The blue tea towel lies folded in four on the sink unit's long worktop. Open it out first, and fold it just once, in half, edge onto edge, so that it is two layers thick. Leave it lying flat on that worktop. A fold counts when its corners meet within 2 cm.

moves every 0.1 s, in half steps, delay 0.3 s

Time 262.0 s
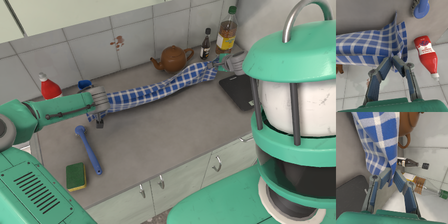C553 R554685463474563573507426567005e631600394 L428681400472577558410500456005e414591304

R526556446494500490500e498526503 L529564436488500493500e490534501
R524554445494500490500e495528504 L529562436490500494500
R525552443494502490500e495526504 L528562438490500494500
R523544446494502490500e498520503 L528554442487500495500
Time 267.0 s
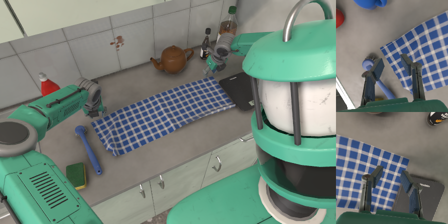C553 R548698463487595529588498547040e618614397 L424698401488596527595504530039e415608310

hold
hold
hold
hold
R502494497
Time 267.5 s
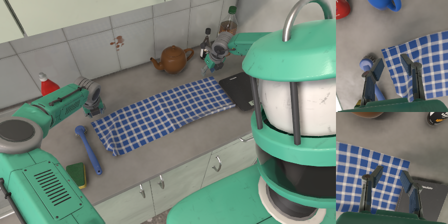C553 R547699465487595528590500544040e614616397 L422699403487595527590500544039e417609312

hold
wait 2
L499516497500496500494e508524511
L498538499502490501483e511536513
L500564500500482500500e521552523
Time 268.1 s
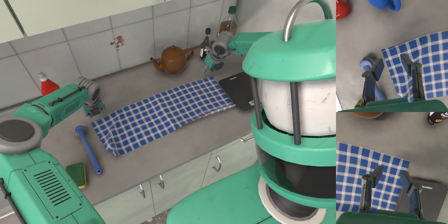C553 R547699465487595528590500544040e614616397 L422699403487595527590500544039e417609312

L496574503500478500500
L499562502500484500500
R502496497 L501538498
L502520497
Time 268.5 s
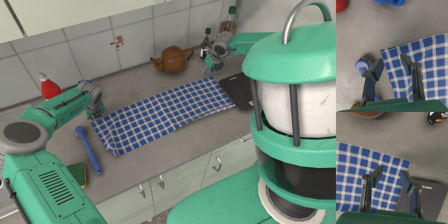C553 R547699465487595528590499544040e614617397 L422706404485595526587500550034e418614314

L500514496
L499506497502502501500
L497502498
L488502500500506500500
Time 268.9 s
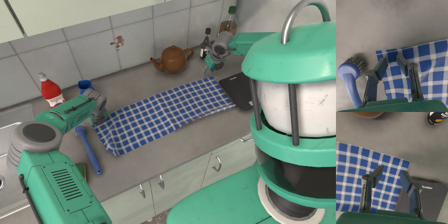C553 R547699465487595528590500544040e615616397 L422717404483595525583500556022e422621317

L483502502500510500500
L479502500500510500500
L479502500500510500500
L482502499500508500500
